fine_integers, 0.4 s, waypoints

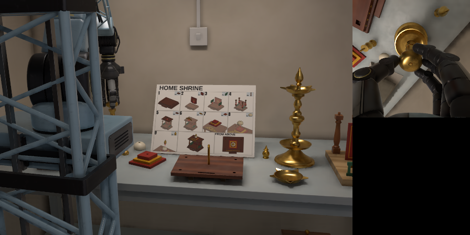R 776 228 192, 0 0 -100, 84 54 0, 48, tips 0 -38 176, 30 11 179, 0 34 178, -30 19 178. Camera -702 -481 521, 93 26 -25, 26 -96 -2
77649,22771,19209,15071,27559,-48,4825,0,-3764,17566,3034,1113,17887,0,3391,17778,-3034,1899,17819

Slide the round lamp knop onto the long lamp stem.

77671,22824,18498,15067,27552,-38,3344,0,-2041,17166,3034,406,17638,0,2489,17574,-3034,904,17503
